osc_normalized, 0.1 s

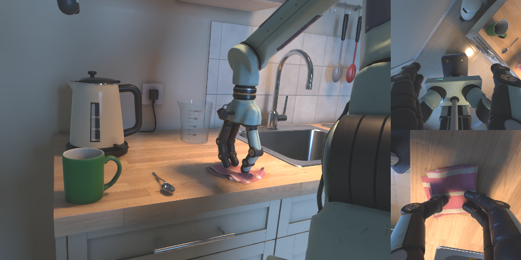R 310 -598 25, 0 0 -100, 82 -57 0, 33, tips 0 -28 177, 15 28 178, -15 27 178. L 448 -42 356, 0 0 -100, 0 -100 0, 152, tips 0 92 177, 15 -91 178, -15 -91 178. Camera 160 179 290, 33 -92 -23, -93 -35 6

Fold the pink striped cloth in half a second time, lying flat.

[-0.020, 0.028, 0.005, -0.001, 0.006, 0.116, 0.53, 0.000, 0.000, 0.000, 0.000, 0.000, 0.000, 0.000, 0.000, 0.000, 0.000, 0.000, 0.000, 0.000, 0.000, 0.000, -1.00, 0.000, 0.000, 0.000, 0.000, 0.000, 0.000, 0.000, 0.000, 0.000]
